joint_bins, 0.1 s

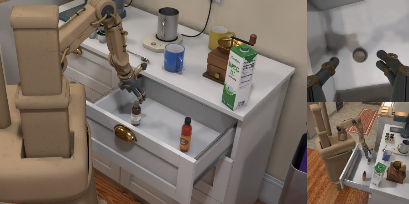R joints 59 49 121 -14 -19 110, 263 -294 747, 30 -32 -90, -80 -59 -6, 59, tips 0 -37 122, 10 36 124, -10 36 123. Torso joints 385. Camera -1171 -133 1738, 81 -13 -58, -12 -99 5

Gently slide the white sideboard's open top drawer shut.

130 108 138 123 138 128 134 128 131 128 128 125 128 128 125 128 128
